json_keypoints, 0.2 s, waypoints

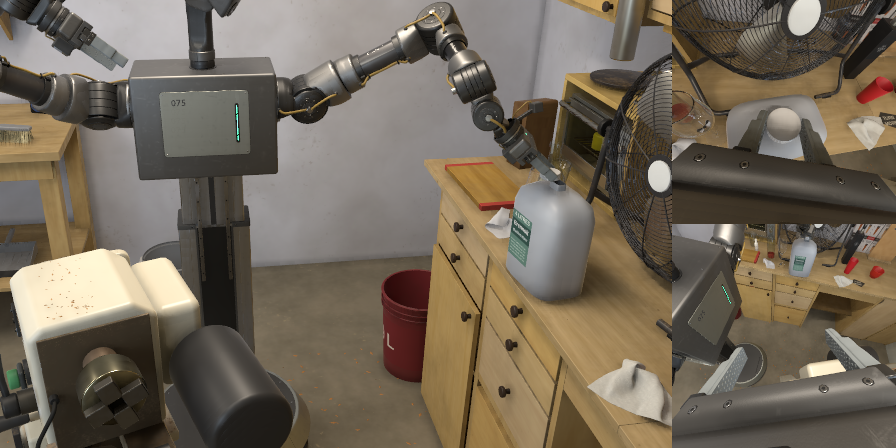R 380 -169 570, -5 76 -65, 91 31 28, 110. L 414 790 297, 22 73 -64, 96 -30 0, 44. Camera 1890 28 946, -88 15 -45, 16 99 2
{"right": {"points": [386.3, -260.3, 648.0, 320.6, -189.2, 551.8, 438.8, -149.3, 588.5]}, "left": {"points": [387.0, 702.3, 374.1, 444.6, 780.5, 296.7, 383.0, 799.5, 296.9]}}

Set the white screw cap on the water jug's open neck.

{"right": {"points": [386.3, -259.9, 648.1, 320.6, -188.8, 551.9, 438.8, -148.9, 588.5]}, "left": {"points": [392.5, 720.6, 368.0, 445.6, 800.6, 291.0, 393.6, 816.7, 291.1]}}
